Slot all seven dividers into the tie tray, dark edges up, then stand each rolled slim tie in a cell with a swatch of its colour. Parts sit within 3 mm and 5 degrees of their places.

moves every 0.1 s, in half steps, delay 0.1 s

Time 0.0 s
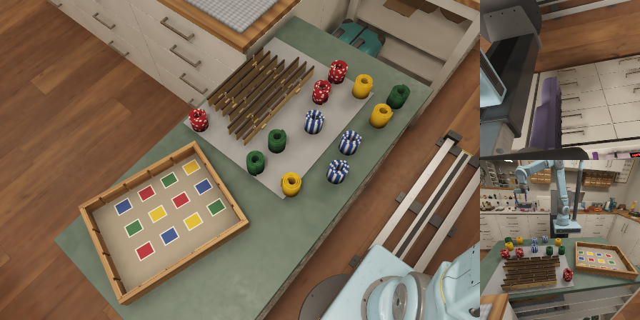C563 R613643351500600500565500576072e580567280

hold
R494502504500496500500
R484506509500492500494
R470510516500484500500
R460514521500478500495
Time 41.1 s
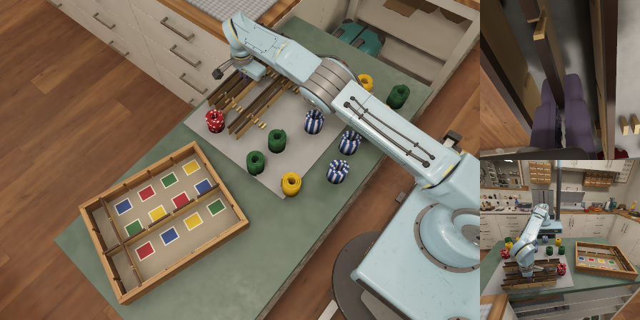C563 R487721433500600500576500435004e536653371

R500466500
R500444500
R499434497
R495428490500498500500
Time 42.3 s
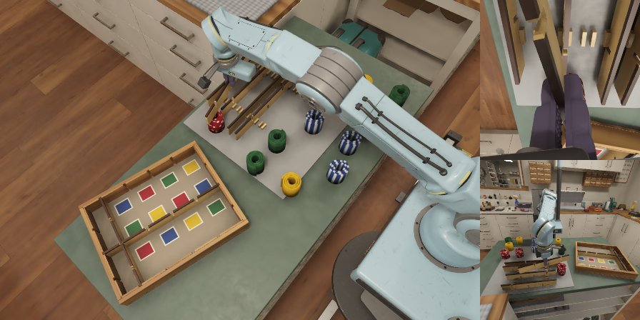C563 R475699408500600500592500461004e530626350

R465502418500470500500
R466500416500470500500
R464498415498470499500
R462498415498470499500
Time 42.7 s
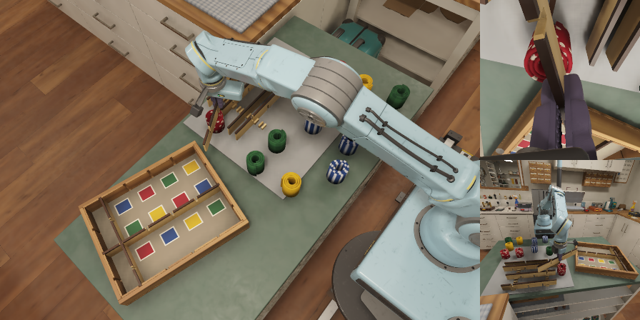C563 R467699389500600501599500483004e527621340

R464500415500472500500
R465498414500470500500
R464496415500470500500
R464498415500470500500
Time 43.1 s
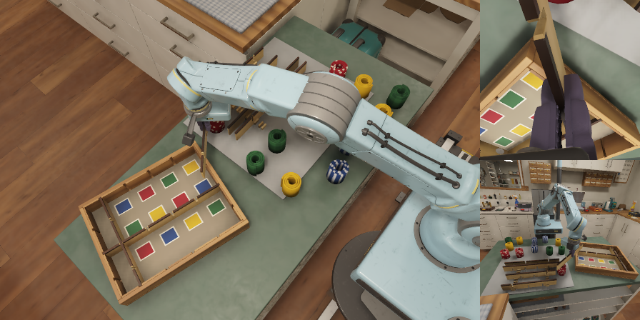C563 R459699370500600500600500506004e525619330

R465500414500470500500
R464502415500472500500
R460502414500470500500
R462502415500470500500
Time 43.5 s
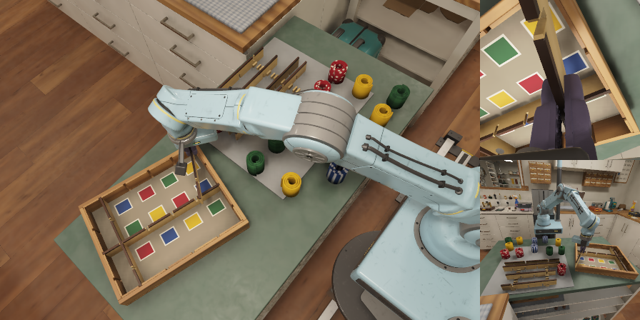C563 R451699352500600500596500528004e521620321

R463500413500470500500
R462504415500472500500
R465510424499476502500
R469522441499484502500
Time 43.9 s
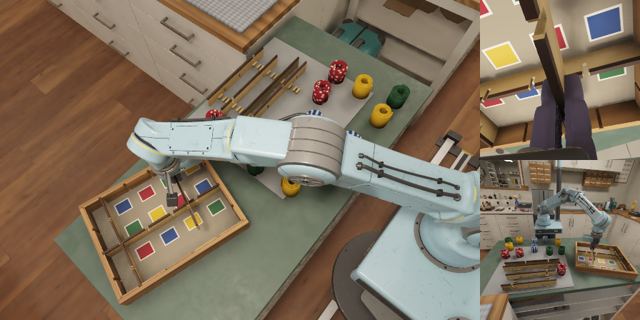C563 R443700333500600500587500549004e518625313

R473532458500492500500
R478534474
R487526484
R494514493
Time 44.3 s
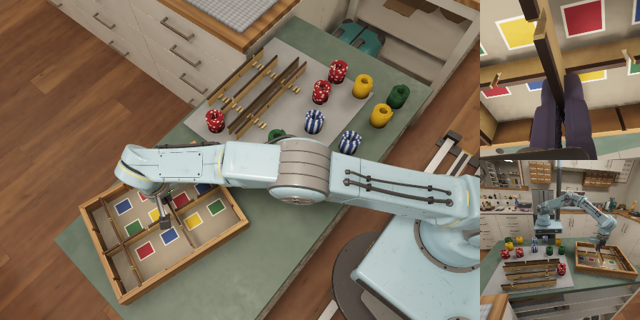C563 R437706325500600500584500554004e514633310

hold
hold
hold
R500502500
R498506499
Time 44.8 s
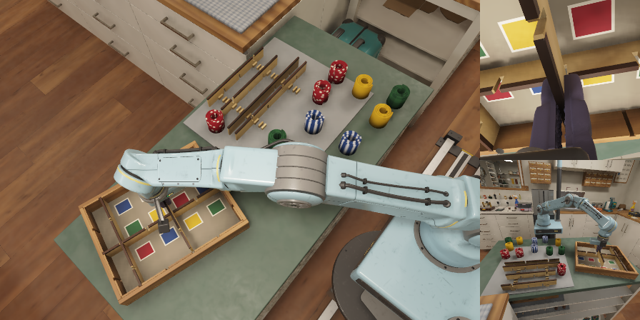C563 R437707324500600500584500554004e514634310

R498508499
R500506500
R500504500
R500506500
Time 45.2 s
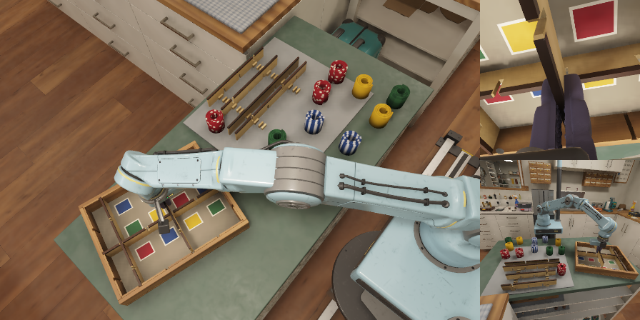C563 R437709324500600500584500554004e514635310

R500508500
R500508500
R500508500
R500510500
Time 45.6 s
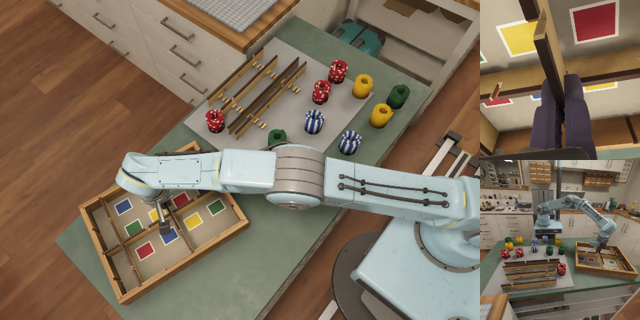C563 R437710324499600501584500554004e514635310

hold
R499506502
hold
hold
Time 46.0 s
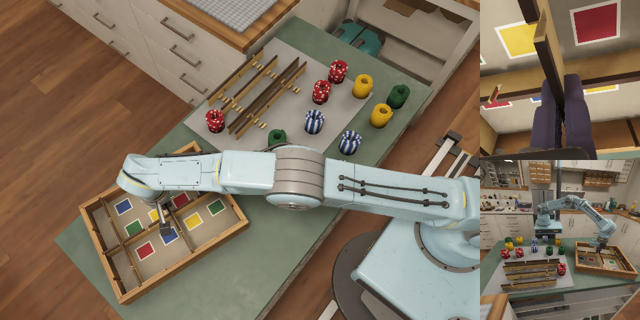C563 R437711324499600501584500554004e513635310

R500502500
R500502500496498499500
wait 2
R500504500496500499500
R500504500495500496500
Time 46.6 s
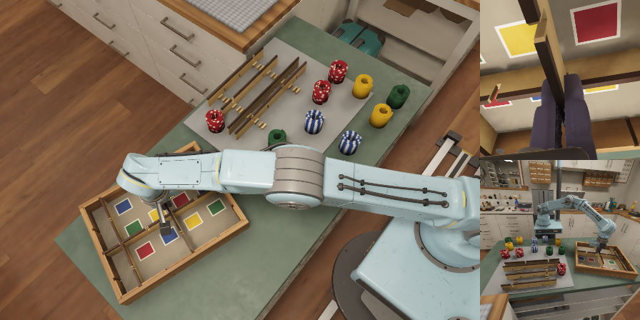C563 R437711324499600500584500554004e514636310

R500506500
R499508502494500498500
hold
R499502502498500499500
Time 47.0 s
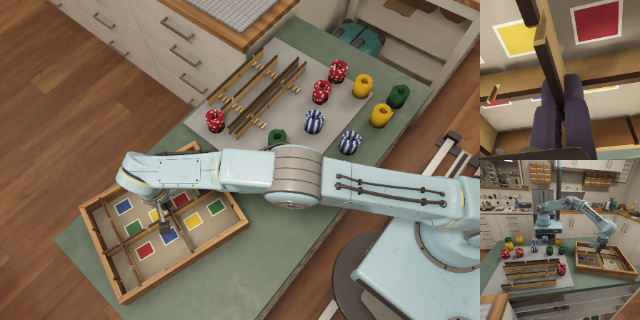C563 R437712324501600497584501554004e513638311

hold
hold
R501504503
R501508503498500499500
R499512502
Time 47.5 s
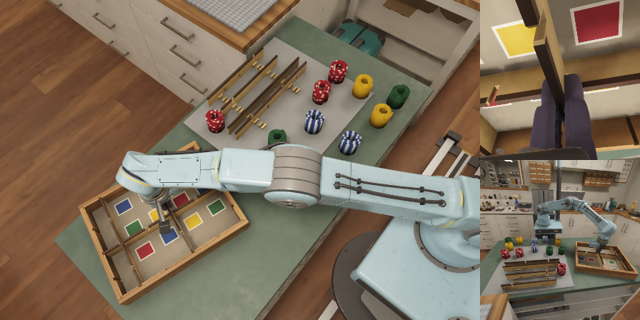C563 R437712324501600497584501554004e513638312

R499512502
R499512502
R499514502
R499516502
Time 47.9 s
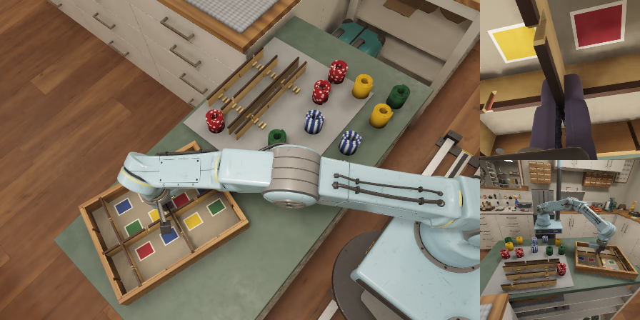C563 R437715324502600496584501554004e512640312

R499518502
R499518502
R499516502
R499514502
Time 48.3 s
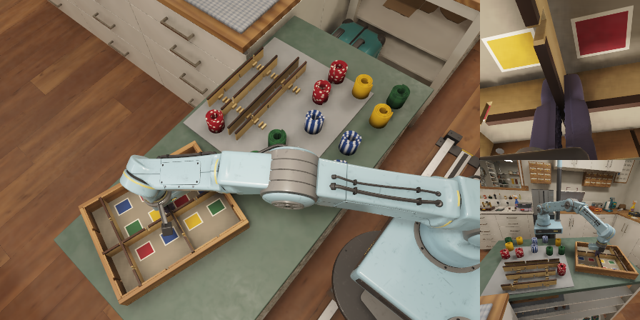C563 R437718324502600496584501554004e512642312

R499512502
R499508502
R500506500
hold
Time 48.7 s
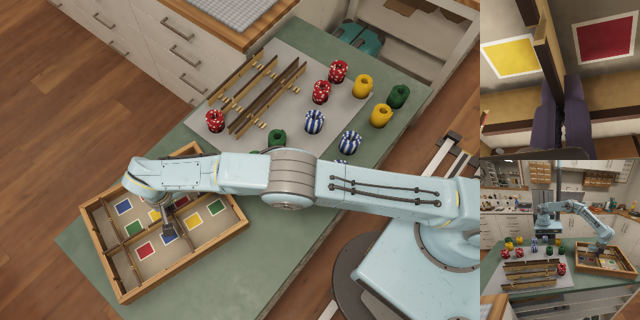C563 R437720324502600495584501554004e512643312

hold
R500504500504498501514
R500504500504498501506
R502504501502500501500
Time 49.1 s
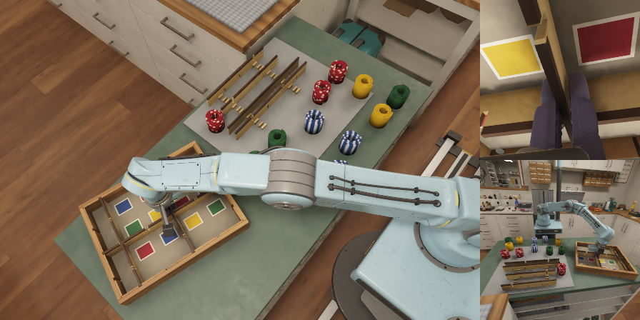C563 R437720324502600496584501555012e512643312

R501502503
hold
hold
R500484500
R498466499
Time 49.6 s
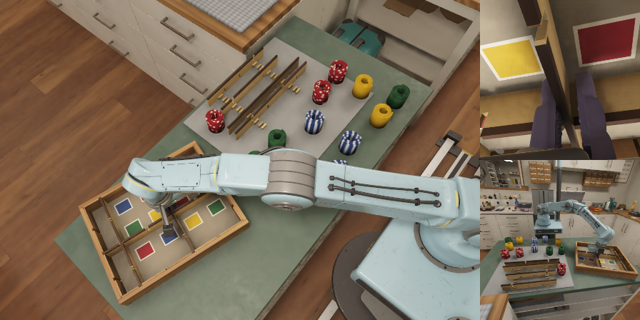C563 R437720324502600496584500554012e512642312

R498444499
R501434503500502500500
R515438517500508500500
R529452535501514498500
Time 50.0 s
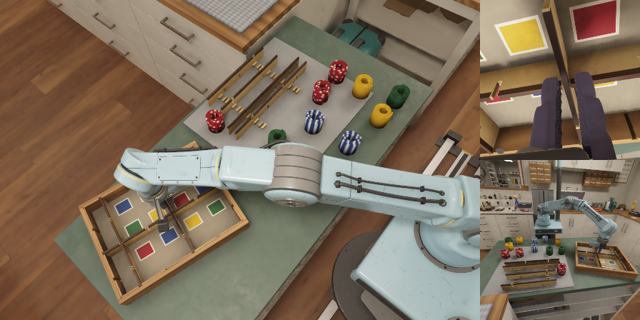C563 R438707325501600497585501552012e514634312

R543474555501522498500
R553490569500528500500
R560498577502530501500
R561498575503530499500
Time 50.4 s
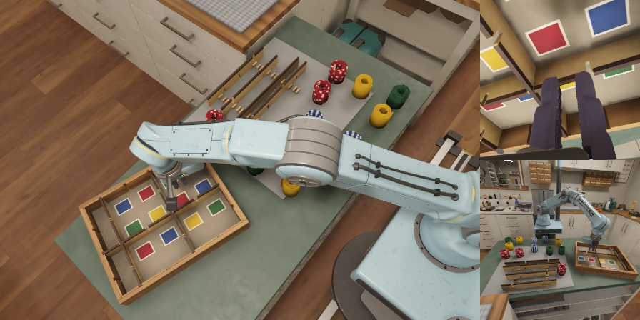C563 R449703339501600497594500535012e520621318

R559498574501532498500
R559498576500532500500
R560500577502530501500
R561500575503530499500e521478523
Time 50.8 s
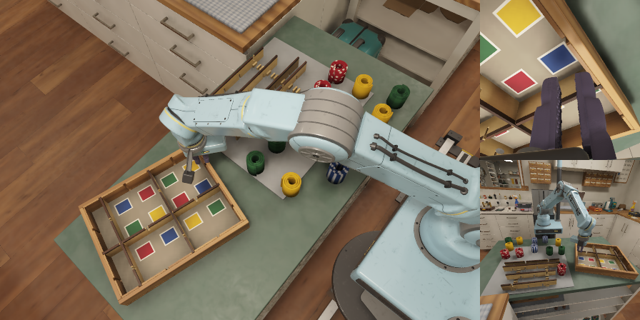C563 R462703356500600498599500511012e526614324

R559500574501532498500
R559500576500532500500
R560498577500530500500
R561500575501530498500
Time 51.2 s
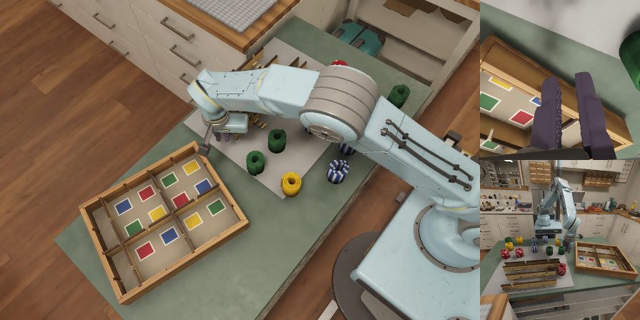C563 R476703373500600498599500487012e531610331

R561502575503532499500
R561500575502530501500
R561498575500530500500
R559500576501530498500
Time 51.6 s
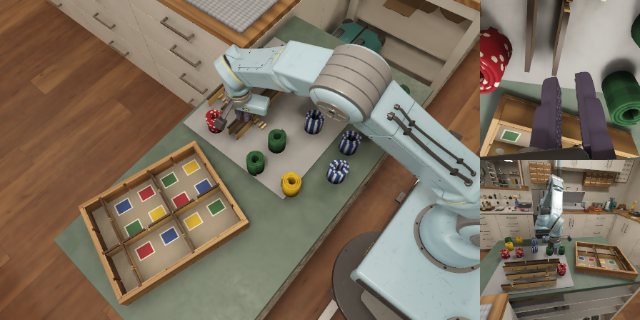C563 R489703389500600499593500464012e535608339

R557502574503532499500
R559500574502532501500
R559500574500530500500
R557504574500528500500
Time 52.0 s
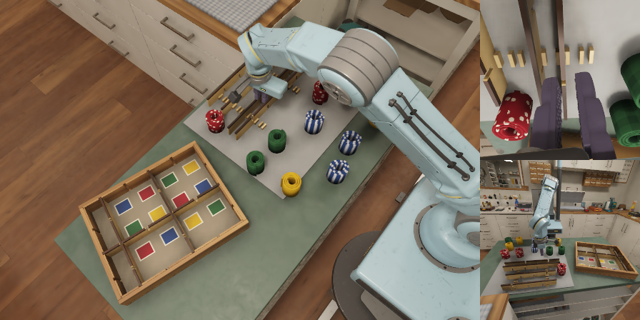C563 R502703406500600499582500443012e539609347

R539518549502520501500
R520532525502510501500
R507538509501504498500
R503534503
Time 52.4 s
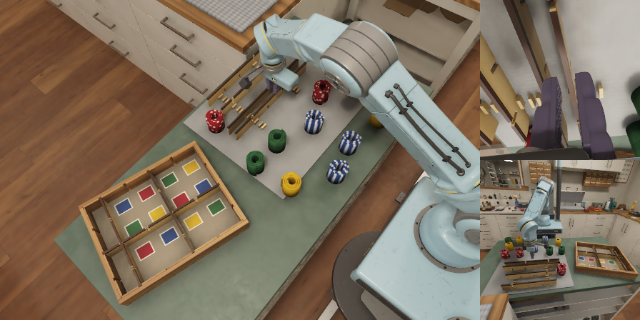C563 R508709413500600500576500435012e540613352

R501528498500500500500
R501526498
R500526500
R500528500
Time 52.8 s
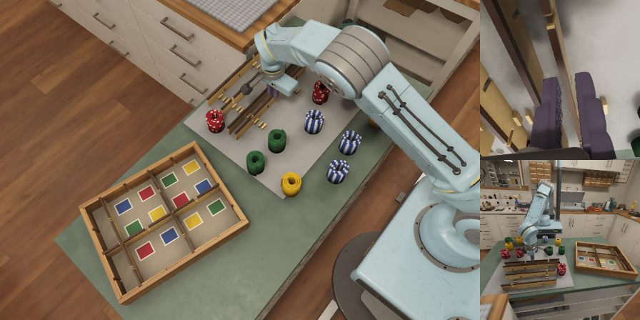C563 R508715413500600500576500435012e538616354

R500526500
R500522500
R501518498
R501512498
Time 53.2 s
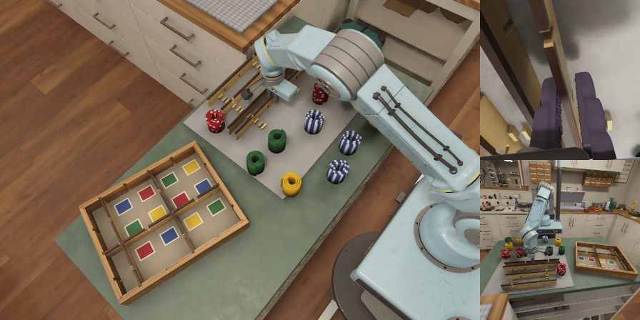C563 R508720413500600500576500435012e537619355

hold
R501500498
R501500498500500500488
R500500500
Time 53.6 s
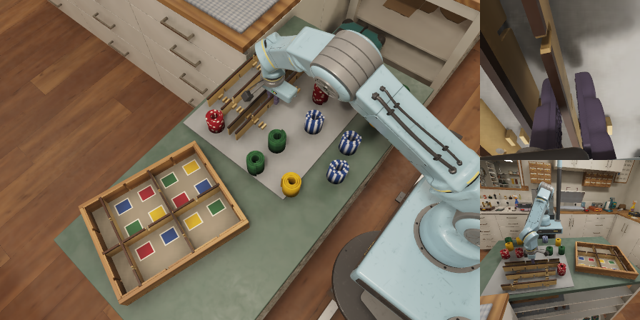C563 R509721413500600500576500435012e537619355

hold
hold
hold
hold
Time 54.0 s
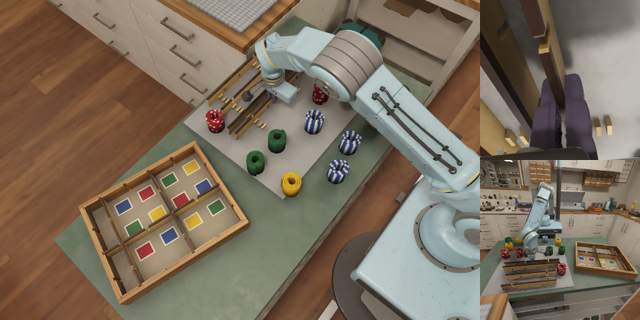C563 R509721413500600500576500435004e537619355

hold
hold
R500484500
R500466500
R500448500
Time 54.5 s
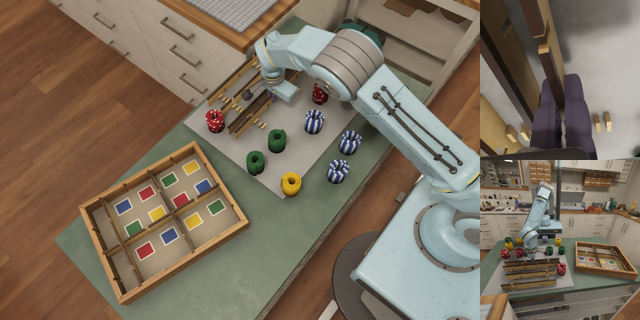C563 R509717413500600500576500435004e538617354

R500438500
R500434500
R500440500
R500454500
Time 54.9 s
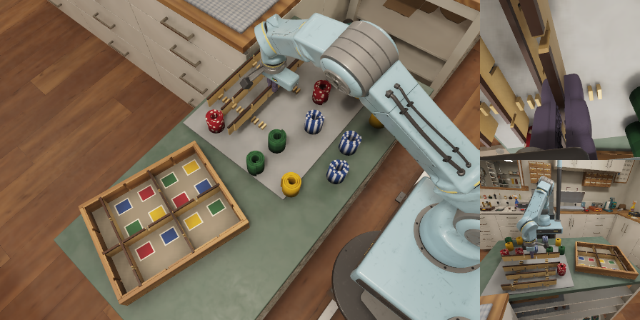C563 R509703413500600500576500435004e541610351

R498468499
R498484499
R500494500
hold
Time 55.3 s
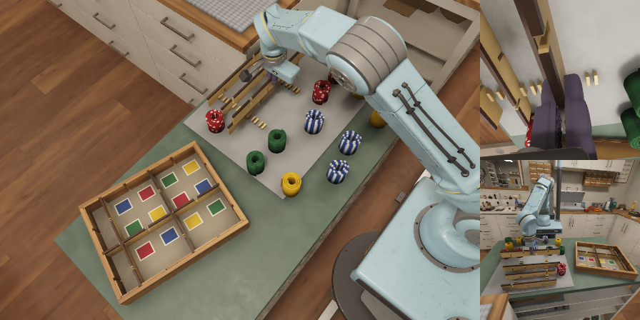C563 R508699413500600500576500435004e542608350

hold
B500505500
B500516500
B500530500
B500543500
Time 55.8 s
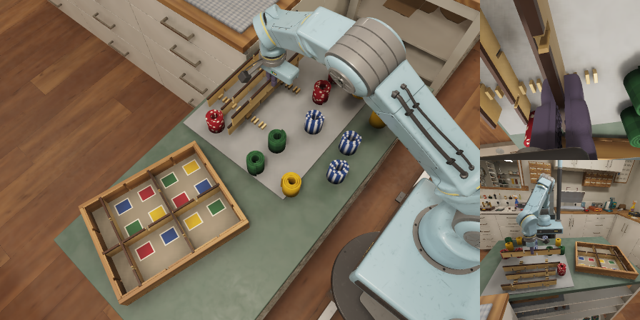C563 R506699410500600500576500435004e538608345

B500550500
B500551500
B500545500
B500534500
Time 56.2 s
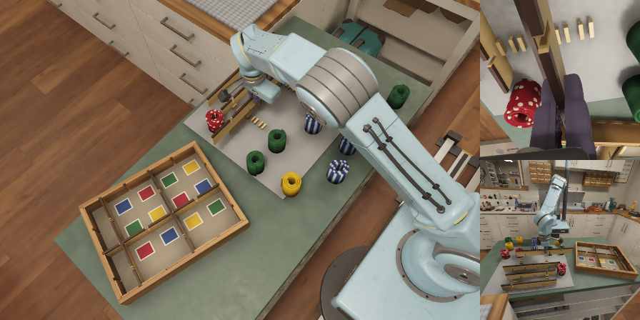C563 R491699393500600500576500435004e524608329

B500519500
R501500503
hold
hold
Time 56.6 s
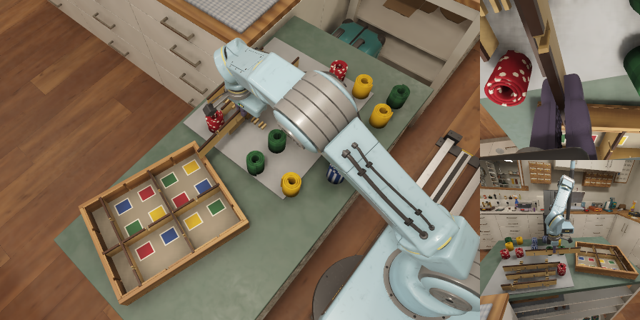C563 R487699388500600500576500435004e520608325

hold
hold
hold
R495500496500494500500
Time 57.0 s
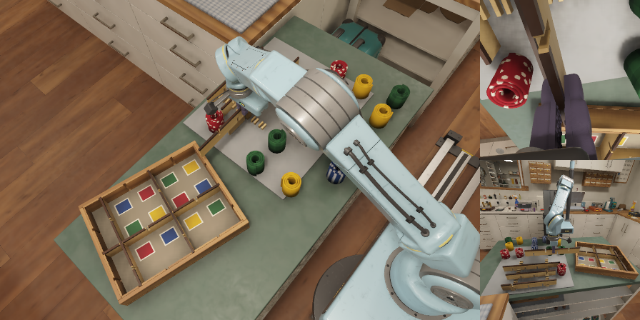C563 R487699388500600500576500435004e521608325

R490500492500486500500
R484500485500480500500
R481500482500474500500
R478500479500468500500
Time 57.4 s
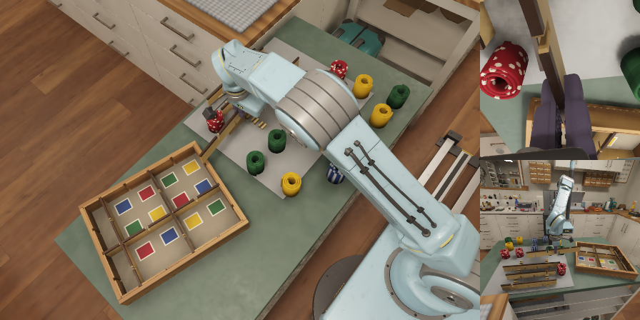C563 R484699385500600500585500447004e520608324

R474500477500464500500
R474500479500464500500
R473500477500464500500
R474500477500464500500
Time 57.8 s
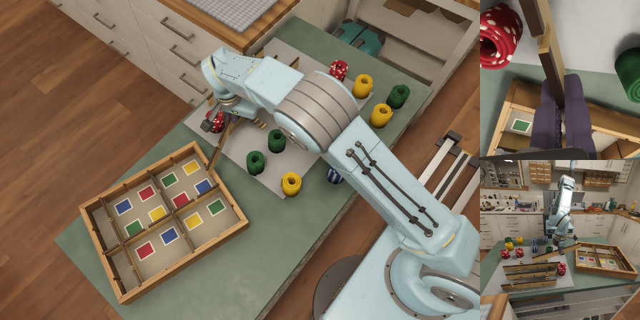C563 R478699380500600500596500472004e520607323

R474500477500466500500
R474500477500464500500
R473500475500464500500
R473500475500464500500
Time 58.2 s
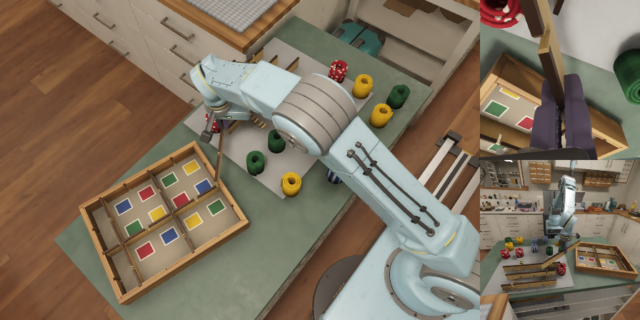C563 R472699375500600500600500499004e519607322

R474500477500464500500
R474500477500464500500
R473500475500464500500
R473500475500466500500
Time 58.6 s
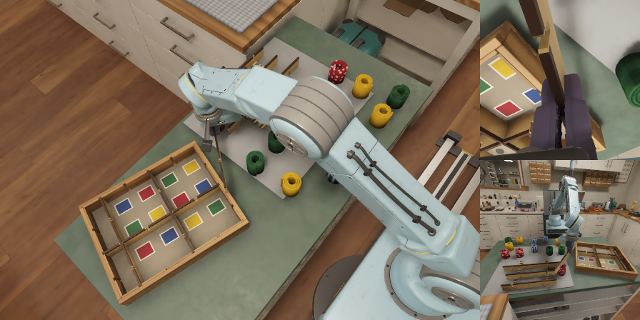C563 R466699370500600500596500527004e518608321

R473500477500464500500
R474498477500464500500
R474498477500464500500
R474500477500464500500
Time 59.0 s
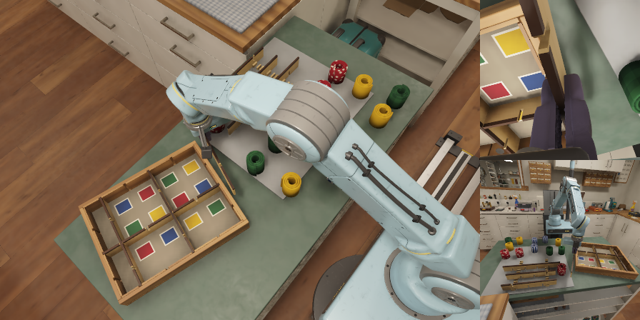C563 R461699365500600500585500552004e517609320

R473502475500464500500
R473500475500466500500
R474500477500464500500
R474500477500464500500
